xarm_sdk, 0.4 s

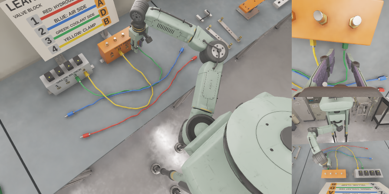R 757 -112 84, 1 0 -100, 9 -100 0, 34. Base. Camera 313 264 902, 22 -26 -94, -63 -78 7
arm.set_servo_cartesian([756.9, -112.0, 83.6, 179.9, -0.4, 5.0])
arm.set_gripper_position(242)
base.move(0.0, 0.0, 0.0)

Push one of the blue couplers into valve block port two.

arm.set_servo_cartesian([733.1, -30.5, 92.9, 180.0, -0.1, 19.6])
arm.set_gripper_position(271)
base.move(0.1, 0.0, 0.0)
